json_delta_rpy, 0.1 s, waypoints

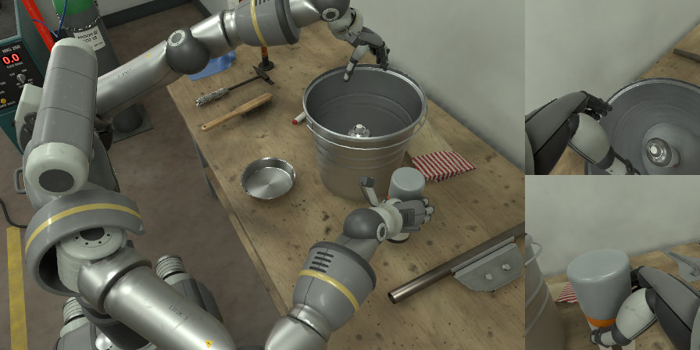R 712 -273 156, 38 66 -64, 87 -50 0, 59, tips 13 4 105, 18 76 105, 3 76 105, -11 74 102, -23 69 93. L 768 -36 324, -7 0 -100, -100 0 7, 81, tips 13 10 103, 18 -89 104, 3 -90 105, -10 -90 102, -24 -88 86. Camera 279 -689 886, 21 64 -74, 90 -42 -11

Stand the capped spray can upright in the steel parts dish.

{"right": {"position": {"x": -9.1, "y": 4.2, "z": 20.0}, "rotation": {"roll": -0.5, "pitch": 0.1, "yaw": 0.2}, "grip": 0.56, "thumb": {"thumb_x": 2.9, "thumb_y": 39.0, "thumb_z": -9.2}, "index": {"index_x": -0.6, "index_y": -22.1, "index_z": -2.1}, "middle": {"middle_x": 0.6, "middle_y": -12.0, "middle_z": -1.7}, "ring": {"ring_x": 0.3, "ring_y": -5.2, "ring_z": -0.1}, "little": {"little_x": -0.2, "little_y": 2.9, "little_z": -1.4}}, "left": {"position": {"x": 0.1, "y": 0.1, "z": 0.4}, "thumb": {"thumb_x": 0.1, "thumb_y": 0.9, "thumb_z": 0.2}, "index": {"index_x": -0.1, "index_y": -0.2, "index_z": 0.0}, "middle": {"middle_x": -0.5, "middle_y": -0.4, "middle_z": -0.1}, "ring": {"ring_x": 0.0, "ring_y": -0.2, "ring_z": 0.0}, "little": {"little_x": 0.4, "little_y": -0.3, "little_z": -0.4}}}
